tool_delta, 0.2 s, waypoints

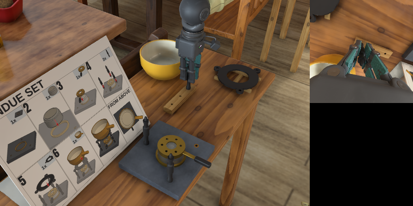R 112 691 920, 0 100 0, -52 0 -86, 14. Camera 770, 0 66 75, 100 0 0

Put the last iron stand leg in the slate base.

R500501488500500500486
